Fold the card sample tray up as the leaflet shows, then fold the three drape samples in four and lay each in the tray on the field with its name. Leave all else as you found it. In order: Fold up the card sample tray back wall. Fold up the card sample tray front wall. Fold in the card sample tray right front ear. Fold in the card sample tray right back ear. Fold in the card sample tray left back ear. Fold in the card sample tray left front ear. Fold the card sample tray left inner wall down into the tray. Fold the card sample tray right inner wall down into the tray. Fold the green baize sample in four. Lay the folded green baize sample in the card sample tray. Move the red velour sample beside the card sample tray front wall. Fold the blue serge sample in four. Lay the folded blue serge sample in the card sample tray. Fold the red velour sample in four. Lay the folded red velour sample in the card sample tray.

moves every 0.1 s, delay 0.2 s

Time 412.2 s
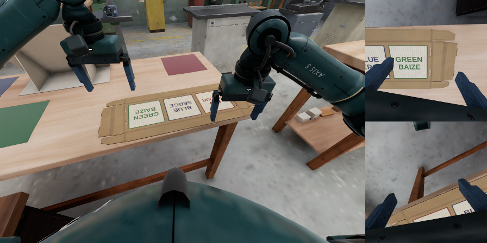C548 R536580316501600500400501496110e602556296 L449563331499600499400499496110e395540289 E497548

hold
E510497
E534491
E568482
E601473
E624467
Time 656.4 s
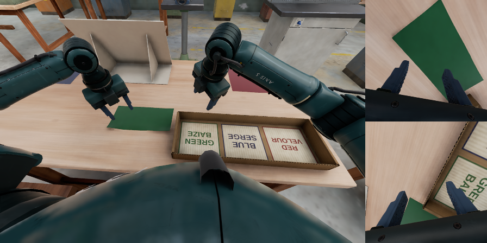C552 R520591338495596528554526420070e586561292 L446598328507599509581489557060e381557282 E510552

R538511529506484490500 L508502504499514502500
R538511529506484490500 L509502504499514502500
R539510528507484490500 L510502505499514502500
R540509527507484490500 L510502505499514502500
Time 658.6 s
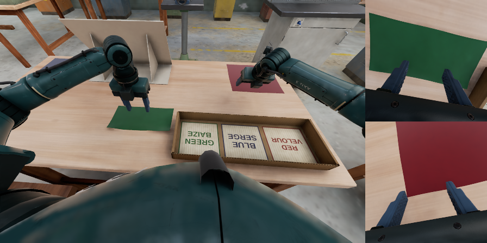C552 R574606380504582557600501491070e605559281 L458601335501600501600499492060e395562297 E510552

L500506500
L500512500
L500515500
L500514501
L500514500
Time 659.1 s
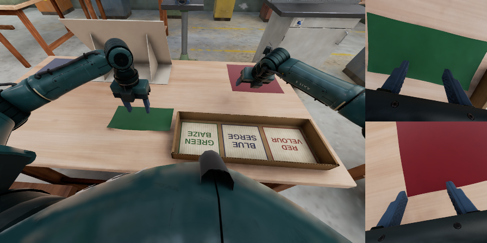C552 R574606380504582557600501491070e605559281 L458604335501600501600499492060e395563297 E510552

L500514500
L500514500
L499513501
L499509501
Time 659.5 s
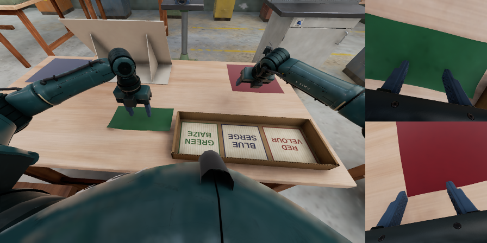C552 R574606380504582557600501491070e605559281 L458610335501600501600499492060e395565296 E510552

hold
hold
hold
L500501500
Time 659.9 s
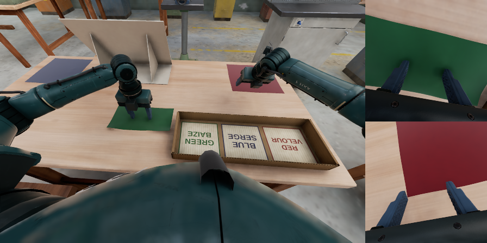C552 R574606380504582557600501491070e605559281 L458614335501600501600499492060e395566295 E510552

L500503500499499500500
L500505500
L500505500
L500504500
R500501500 L500505500
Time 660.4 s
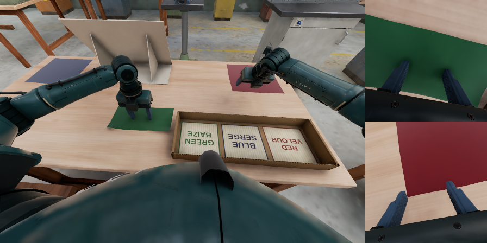C552 R574606380504582557600501491070e605559281 L458615335501600500600499493060e395567295 E510552

R500501500 L500504500
hold
L500503500500500500500
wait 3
L500503500500500500497
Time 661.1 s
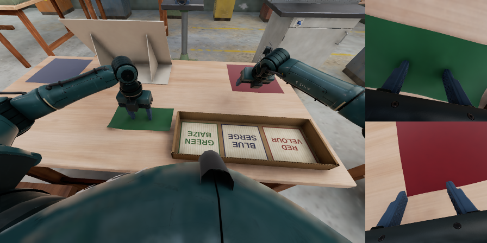C552 R574606380504582557600501491070e605559281 L458615335501600501600499493060e395567295 E510552

hold
hold
L499503500500500500497
hold
L500503500500500500497
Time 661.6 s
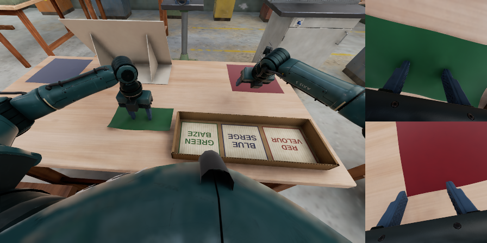C552 R574606380504582557600501491070e605559281 L458615335501600501600499493055e395567295 E510552

hold
L500504499499500500497
hold
L499503500500500500497
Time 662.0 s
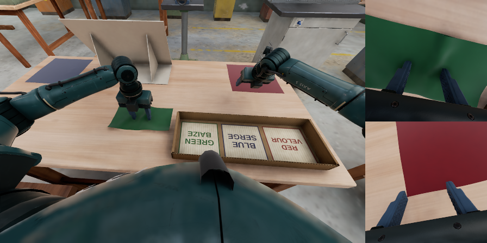C552 R574606380504582557600501491070e605559281 L458615335501600501600499493050e395567295 E510552

hold
L499503500500500500497
hold
L500503499499500501497
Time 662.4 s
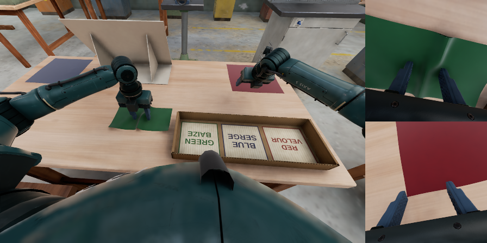C552 R574606380504582557600501491070e605559281 L458615336502600501600499493045e395567295 E510552

hold
L500504500500500500497
L499503500
L499503500500500500497
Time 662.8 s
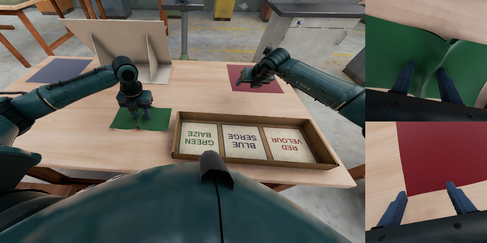C552 R574606380504582557600501491070e605559281 L458615335501600501600499493040e395567295 E510552

hold
L500503499499500500497
hold
L499504500500500501497
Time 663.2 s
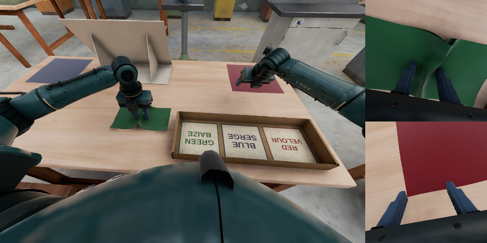C552 R574606380504582557600501491070e605559281 L458615335502600501600499493034e395567295 E510552

hold
L499503500500500500497
hold
L499503499499500500497
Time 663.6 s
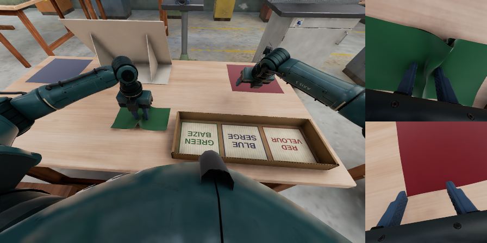C552 R574606380504582557600501491070e605559281 L458615336501600501600499493029e395567295 E510552

hold
L500503500500500501497
hold
L499504500500500500497
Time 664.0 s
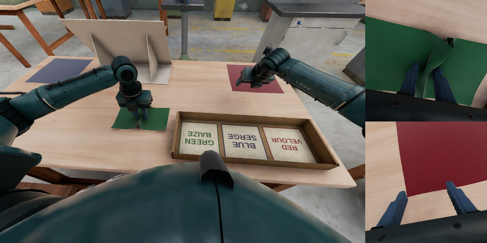C552 R574606380504582557600501491070e605559281 L458615335502600500600498493024e395567295 E510552

L499503500
L499503499499500500497
hold
L500504500500500501497
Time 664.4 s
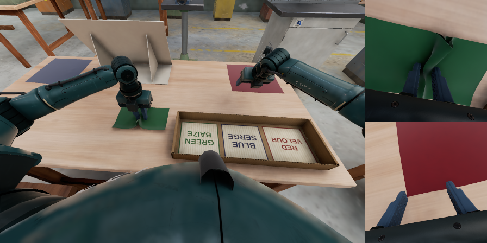C552 R574606380504582557600501491070e605559281 L458615335502600501600498493020e395567295 E510552

hold
L499503500500500500497
hold
L499503499499500500497
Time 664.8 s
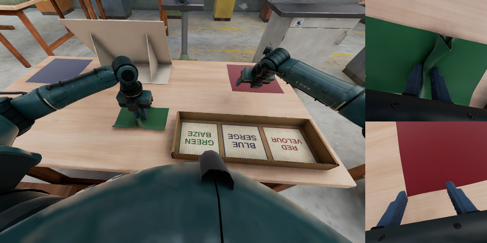C552 R574606380504582557600501491070e605559281 L458615336501600501600499493016e395567296 E510552

hold
L499503500500500501497
hold
hold
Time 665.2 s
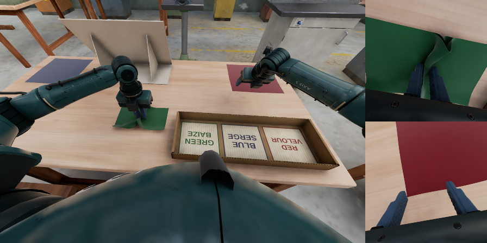C552 R574606380504582557600501491070e605559281 L458615335502600500600498493013e395567295 E510552

hold
L499504499
hold
hold
L499503500
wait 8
L499504499
hold
hold
L499504500499500500496
hold
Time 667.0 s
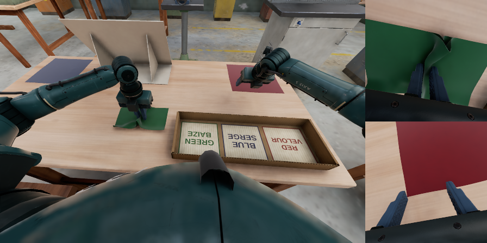C552 R574606380504582557600501491070e605559281 L458615335501600501600499493013e395567295 E510552

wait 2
L498504499500500501497
L498504499500500501497
L499504500500499500497
hold
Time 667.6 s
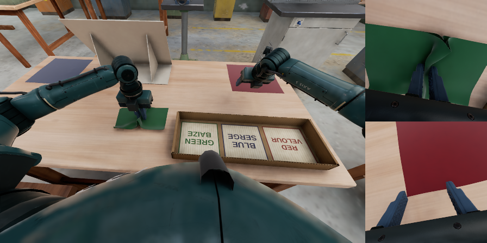C552 R574606380504582557600501491070e605559281 L458615335501600501600499493011e395567295 E510552

hold
hold
L499498500500500501497
L498495499500501501497
L499493498500501501497
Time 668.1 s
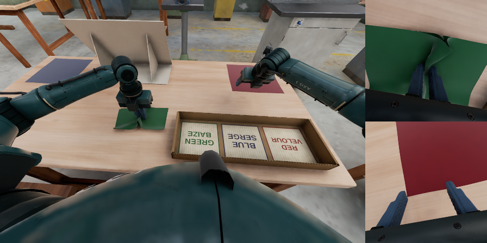C552 R574606380504582557600501491070e605559281 L458615335502600501600498493011e395567295 E510552

L499492498
L501490500500500500497
L500488501
L501487501
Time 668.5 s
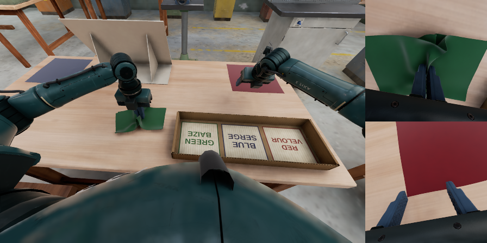C552 R574606380504582557600501491070e605559281 L458612335501600501600499492004e395566296 E510552

L500488500500500500504
L501488500
L500488500
L500488500
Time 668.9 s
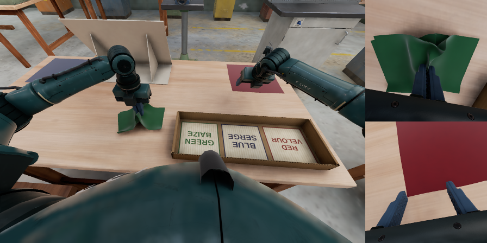C552 R574606380504582557600501491070e605559281 L458607335501600501600499493004e395564296 E510552

L500490500
L500494500
hold
hold
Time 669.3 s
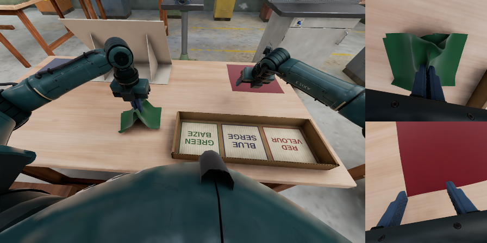C552 R574606380504582557600501491070e605559281 L458602335501600500600499493004e395563297 E510552

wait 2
L500493501
L500486501
L500483500e501490504
L501484499e499484504
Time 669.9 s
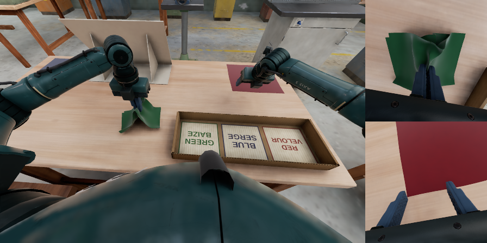C552 R574606380504582557600501491070e605559281 L458601335501600501600499493004e395562298 E510552

L500483500e498480504
L500484500e498481503
L500484500e500486503
L500484499e501487503
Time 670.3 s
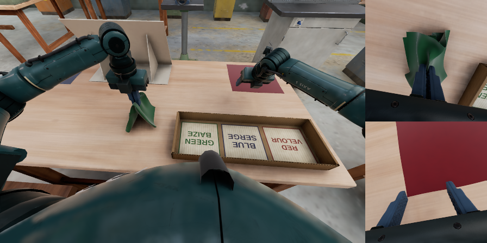C552 R574606380504582557600501491070e605559281 L458593335500600501600500493004e395556299 E510552

L500484500e499485502
L499485500e499487501
L500491500
L500497500
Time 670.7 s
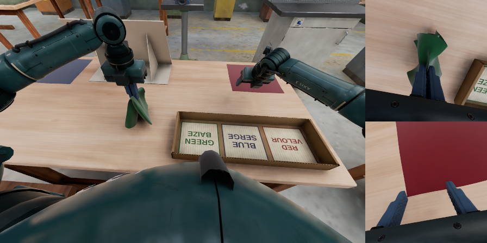C552 R574605380504582557600501491070e605559281 L458586335500600501600500492004e395550300 E510552

hold
hold
hold
hold
